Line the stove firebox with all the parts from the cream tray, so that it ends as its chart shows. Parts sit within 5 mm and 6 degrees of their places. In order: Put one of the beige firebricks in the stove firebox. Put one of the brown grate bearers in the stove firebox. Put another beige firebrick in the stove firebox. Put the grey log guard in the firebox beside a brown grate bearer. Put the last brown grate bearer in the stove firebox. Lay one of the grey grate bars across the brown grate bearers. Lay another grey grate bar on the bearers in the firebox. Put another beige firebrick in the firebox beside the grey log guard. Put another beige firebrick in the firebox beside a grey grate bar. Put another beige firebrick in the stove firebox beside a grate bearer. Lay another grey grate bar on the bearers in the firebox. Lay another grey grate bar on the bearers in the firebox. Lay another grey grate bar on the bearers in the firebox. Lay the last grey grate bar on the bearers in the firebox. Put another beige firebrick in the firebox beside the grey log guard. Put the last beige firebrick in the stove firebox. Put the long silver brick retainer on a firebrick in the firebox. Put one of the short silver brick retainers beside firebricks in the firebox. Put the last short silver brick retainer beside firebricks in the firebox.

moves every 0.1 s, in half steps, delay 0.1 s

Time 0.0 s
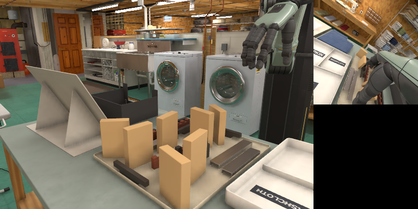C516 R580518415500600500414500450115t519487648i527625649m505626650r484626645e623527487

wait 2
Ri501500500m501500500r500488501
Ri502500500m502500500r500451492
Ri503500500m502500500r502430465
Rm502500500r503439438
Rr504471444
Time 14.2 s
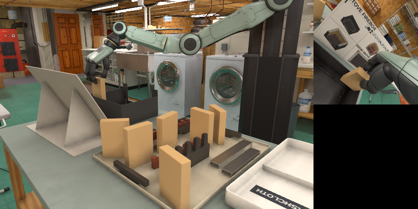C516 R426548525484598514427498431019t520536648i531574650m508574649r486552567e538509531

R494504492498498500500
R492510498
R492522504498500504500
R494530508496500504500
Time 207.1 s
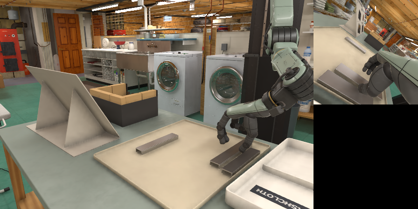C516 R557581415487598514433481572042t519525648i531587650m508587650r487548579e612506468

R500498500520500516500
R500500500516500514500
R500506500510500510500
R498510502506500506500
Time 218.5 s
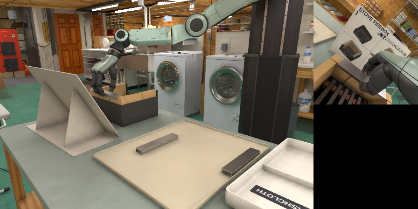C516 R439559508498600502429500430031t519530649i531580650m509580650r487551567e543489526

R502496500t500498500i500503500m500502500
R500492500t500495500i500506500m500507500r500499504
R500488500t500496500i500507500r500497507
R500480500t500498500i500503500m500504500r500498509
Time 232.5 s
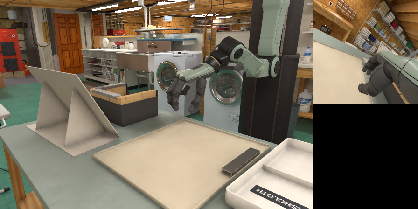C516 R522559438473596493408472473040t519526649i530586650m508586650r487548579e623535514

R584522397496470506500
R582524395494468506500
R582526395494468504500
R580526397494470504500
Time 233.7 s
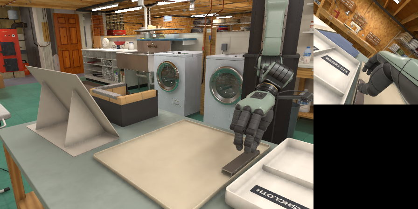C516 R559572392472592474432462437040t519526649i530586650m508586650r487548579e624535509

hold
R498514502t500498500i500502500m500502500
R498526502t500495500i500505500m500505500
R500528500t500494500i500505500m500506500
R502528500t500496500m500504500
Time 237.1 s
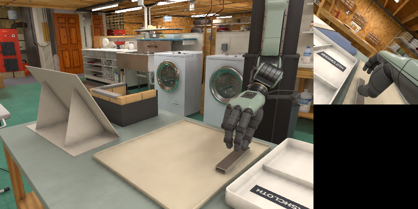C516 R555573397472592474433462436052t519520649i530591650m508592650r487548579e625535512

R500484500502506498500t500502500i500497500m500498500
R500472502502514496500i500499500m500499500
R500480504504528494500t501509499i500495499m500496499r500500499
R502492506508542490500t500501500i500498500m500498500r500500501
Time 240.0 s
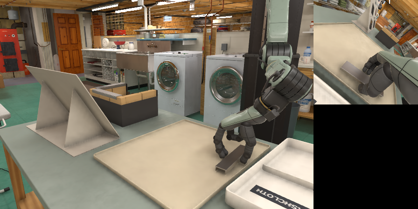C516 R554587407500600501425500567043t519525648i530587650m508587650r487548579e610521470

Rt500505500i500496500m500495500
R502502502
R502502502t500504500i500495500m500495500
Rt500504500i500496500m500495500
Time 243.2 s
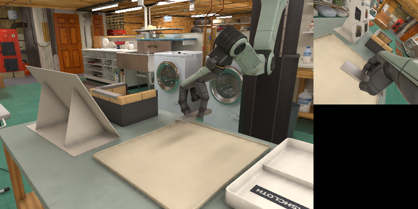C516 R527563443504600494427507568027t520532648i530578650m508578649r487552568e605528490

R424468599496502500500
R424468599496502500500
R424470597498502498500
R424472597498502498500
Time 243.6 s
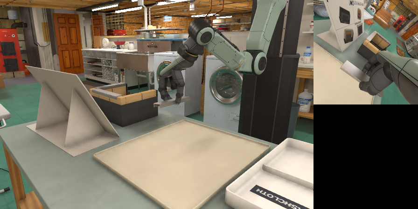C516 R510556465505599490428511569027t520532648i530578650m508578649r487552568e599528498

R422470597496502500500
R422470597496504500500
R424474599496504500500
R424480597496502500500
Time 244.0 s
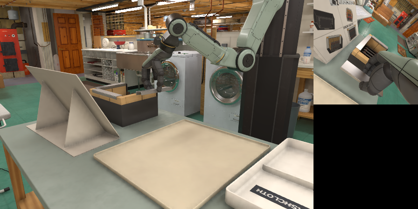C516 R493550487507599487430515569027t520532648i530578650m508578649r487552568e588525503

R433488585498502500500
R445496569498502500500
R463512545
R482524524
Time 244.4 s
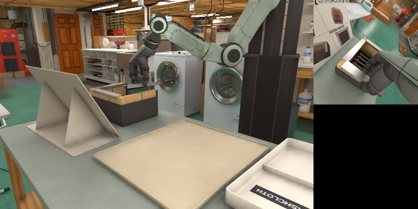C516 R478549504508598484430517570027t520532648i530578650m508578649r487552568e577521509

R496518508
R500504500
hold
hold
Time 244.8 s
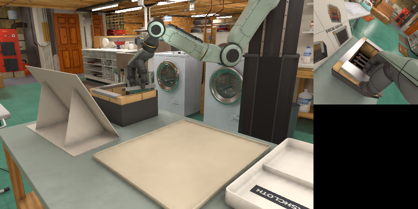C516 R477552506508598484430517570027t520532648i530578650m508578649r487552568e577521511

hold
hold
hold
R502498498
hold
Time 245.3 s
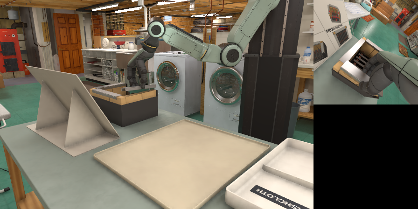C516 R477552506508598484430517570027t520532648i530578650m508578649r487552568e577521511

hold
hold
R498496500500500502500
R496496502
R498506502496498500500
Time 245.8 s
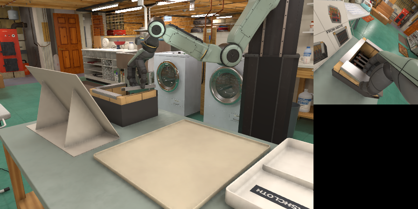C516 R477552506507599484430516570027t520532648i530578650m508578649r487552568e577521511

R500516504494498500500
R504516504498500498500
R504510506504500494500
R502506502506500492500
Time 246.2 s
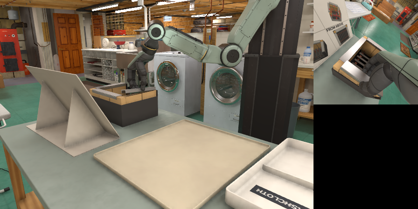C516 R477555507509598483430518569027t520532648i530578650m508578649r487552568e578521511

R500506498508500490500
R500504492
R504502488504500500500
R506506488510500508500
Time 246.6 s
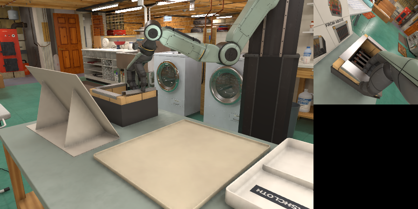C516 R477556506513598487431519570027t520532648i530578649m508578650r487552568e575519510

R506508492518500516500
R506510494520500516500
R506510496516500514500
R504508498
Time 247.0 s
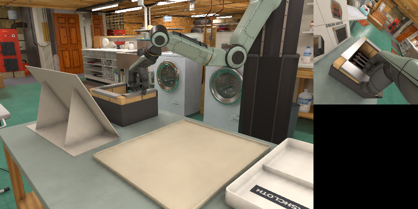C516 R478558505503600499430503571027t520532648i530578649m508578649r487552568e581523508

hold
R500500500500500500500
hold
Rt502524493i499489497m499488495
Rt500508498i500496499m500496498
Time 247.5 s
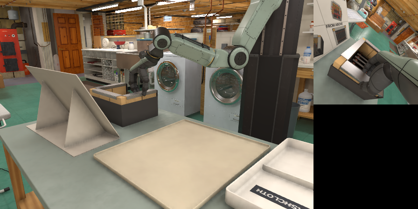C516 R478559505501600501430500571027t520532648i530578649m508578649r487552568e583524507

Rt500499500i500501500m501500500
R502498498m500501500
R502496498t500499500i500501500
Rm499501500
R500496500t500497500i500502500m500502500
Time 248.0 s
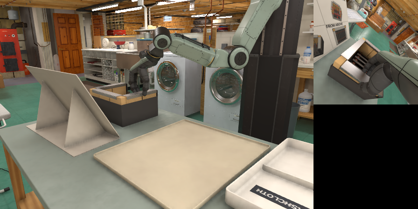C516 R478559505501600501430500571031t520530649i530580650m508580650r487552568e583524507

R500492500t500494500i500507500m500507500r500499503
R502488500t500492500i500512500m500511500r500499506
R500480500t500493500i500509500r500499506
R500470500r500499506
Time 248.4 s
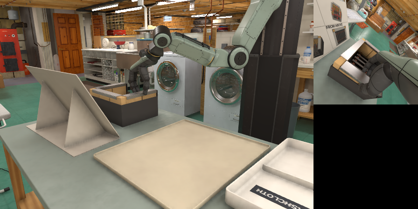C516 R478557505501600501430500571043t519525649i530587650m508587650r487551571e583524507

R506452500r500498505
R516434502r500498505
R534428507
R550430511
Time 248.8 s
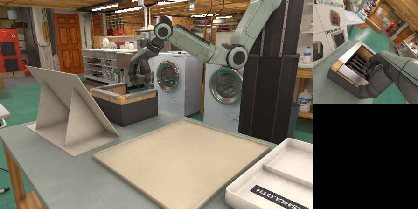C516 R480547505500600501430499571052t519521648i530592650m508592650r487549578e581523507

R550444511
R538462509
R520482504
hold
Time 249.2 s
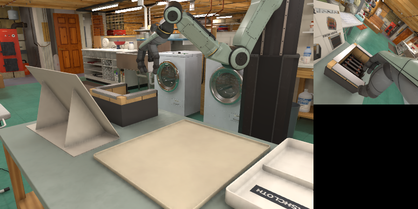C516 R490534507500600501430499571052t519520649i530592650m508592650r487549579e584524507

hold
hold
hold
hold
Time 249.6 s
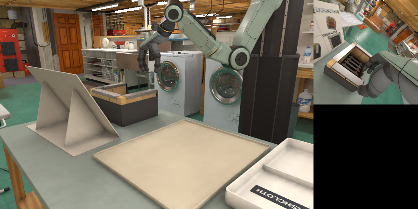C516 R490533507501600501430500571052t519520649i530592650m508592650r487549579e584524507

hold
hold
hold
hold
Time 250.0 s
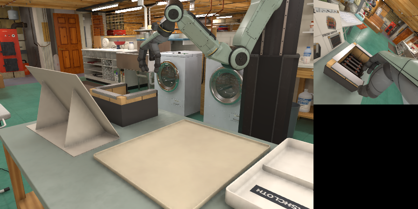C516 R490533508501600501430500571052t519520649i530592650m508592650r487549579e584524507

hold
hold
hold
hold
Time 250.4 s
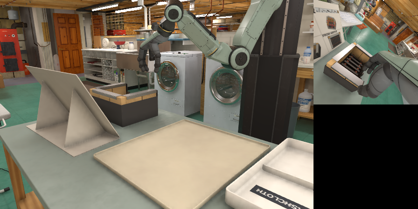C516 R490533508501600501430500571052t519520649i530592650m508592650r487549579e584524507

done
